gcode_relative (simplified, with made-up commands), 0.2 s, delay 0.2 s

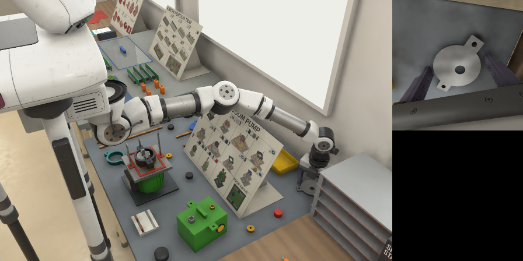R 881 -194 12, 0 0 -100, 42 -91 0, 90. Base. Camera 157 -846 953, 31 74 -60, 91 -41 -3

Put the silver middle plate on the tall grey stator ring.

G91 G1 X0.0 Y0.0 Z0.0 A0.0 B0.0 C0.0 S63.1
